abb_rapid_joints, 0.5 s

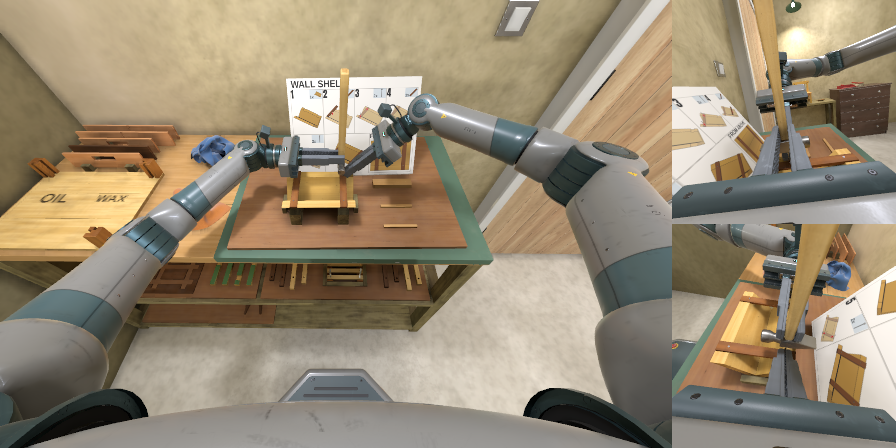R joints 78 31 -84 77 -63 57 -58, 709 -35 110, -1 71 -70, 100 1 0, 1. L joints 53 25 -53 69 -41 58 -86, 710 -13 163, 1 -100 -2, -100 -1 0, 15. Torso joints 680. Base. Head 0 52. Camera 133 0 598, 61 0 -79, 0 -100 0
T_ROB_R: MoveAbsJ [77.9,31.3,-84.3,76.8,-63.1,57.3,-57.5], vmax, fine, tool0;
T_ROB_R: g_MoveTo 0.9;
T_ROB_L: MoveAbsJ [53.1,25.2,-53.1,68.6,-40.7,58.4,-85.6], vmax, fine, tool0;
T_ROB_L: g_MoveTo 14.9;
Set_torso [680.4];
Set_base [0.0,0.0,0.0];
Set_head [-0.1,52.0];

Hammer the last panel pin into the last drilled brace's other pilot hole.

T_ROB_R: MoveAbsJ [78.1,31.3,-84.3,77.0,-63.1,57.5,-57.1], vmax, fine, tool0;
T_ROB_R: g_MoveTo 3.0;
T_ROB_L: MoveAbsJ [53.0,25.2,-53.0,68.6,-40.6,58.4,-85.7], vmax, fine, tool0;
T_ROB_L: g_MoveTo 0.0;
Set_base [-0.1,0.1,0.0];
